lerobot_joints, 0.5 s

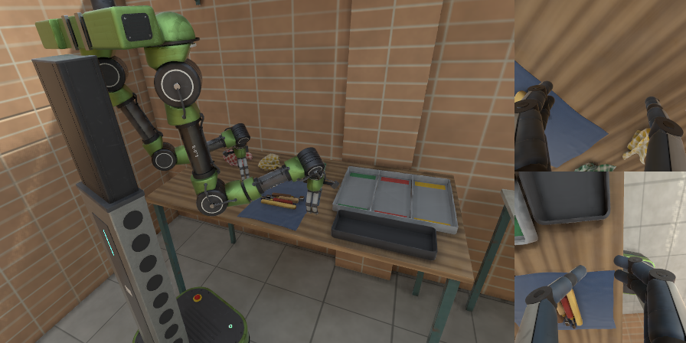R joints 41 -1 111 32 -86 128, 427 -440 113, 0 0 -100, -96 -28 0, 39, tips 0 -29 146, 12 28 146, -12 27 146. L joints -32 12 91 -40 -99 -99, 507 34 89, 0 -1 -100, 55 83 -1, 126, tips 0 76 146, 12 -74 146, -12 -74 146. Torso joints 730. Base. Camera -375 -928 771, 63 62 -47, 66 -74 -8
{"right_j1.pos": 40.6, "right_j2.pos": -1.0, "right_j3.pos": 110.7, "right_j4.pos": 32.5, "right_j5.pos": -85.9, "right_j6.pos": 128.1, "right_grip.pos": 31, "right_thumb_x.pos": 0.0, "right_thumb_y.pos": -28.5, "right_thumb_z.pos": 145.6, "right_index_x.pos": 11.5, "right_index_y.pos": 27.6, "right_index_z.pos": 146.3, "right_middle_x.pos": -11.5, "right_middle_y.pos": 27.4, "right_middle_z.pos": 146.4, "left_j1.pos": -32.2, "left_j2.pos": 12.0, "left_j3.pos": 91.1, "left_j4.pos": -40.3, "left_j5.pos": -99.1, "left_j6.pos": -99.3, "left_grip.pos": 100, "left_thumb_x.pos": 0.0, "left_thumb_y.pos": 75.5, "left_thumb_z.pos": 145.6, "left_index_x.pos": 11.5, "left_index_y.pos": -74.1, "left_index_z.pos": 146.1, "left_middle_x.pos": -11.5, "left_middle_y.pos": -74.3, "left_middle_z.pos": 146.3, "t1.pos": 730.4, "forward.pos": 0.0, "left.pos": 0.0, "turn_left.pos": 0.0}

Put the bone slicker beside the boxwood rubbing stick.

{"right_j1.pos": 40.6, "right_j2.pos": -0.9, "right_j3.pos": 110.7, "right_j4.pos": 32.5, "right_j5.pos": -85.9, "right_j6.pos": 128.0, "right_grip.pos": 31, "right_thumb_x.pos": 0.0, "right_thumb_y.pos": -28.4, "right_thumb_z.pos": 145.6, "right_index_x.pos": 11.5, "right_index_y.pos": 27.7, "right_index_z.pos": 146.3, "right_middle_x.pos": -11.5, "right_middle_y.pos": 27.5, "right_middle_z.pos": 146.4, "left_j1.pos": -31.6, "left_j2.pos": 12.0, "left_j3.pos": 90.9, "left_j4.pos": -40.8, "left_j5.pos": -99.6, "left_j6.pos": -98.8, "left_grip.pos": 100, "left_thumb_x.pos": 0.0, "left_thumb_y.pos": 75.5, "left_thumb_z.pos": 145.7, "left_index_x.pos": 11.5, "left_index_y.pos": -73.8, "left_index_z.pos": 146.1, "left_middle_x.pos": -11.5, "left_middle_y.pos": -73.4, "left_middle_z.pos": 146.4, "t1.pos": 730.4, "forward.pos": 0.0, "left.pos": 0.0, "turn_left.pos": 0.0}
